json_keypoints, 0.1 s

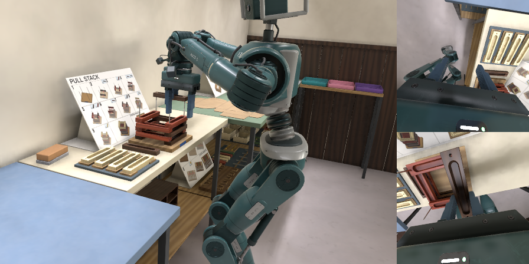R 389 -69 191, 0 0 -100, -26 -97 0, 30. L 290 330 225, 0 0 -100, 93 -37 0, 66. Base. Camera 108 1356 493, 11 -95 -30, -99 -13 6
{"right": {"points": [388.1, -69.6, 311.2, 395.1, -45.4, 191.3, 382.1, -93.4, 191.1]}, "left": {"points": [290.3, 330.1, 344.7, 330.2, 314.2, 224.7, 250.4, 345.8, 224.7]}, "base": [0.0, 0.0, 0.000]}

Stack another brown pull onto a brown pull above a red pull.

{"right": {"points": [388.1, -69.6, 295.2, 393.9, -50.4, 175.3, 383.5, -88.7, 175.2]}, "left": {"points": [290.3, 330.2, 344.4, 330.2, 314.3, 224.5, 250.4, 345.9, 224.4]}}
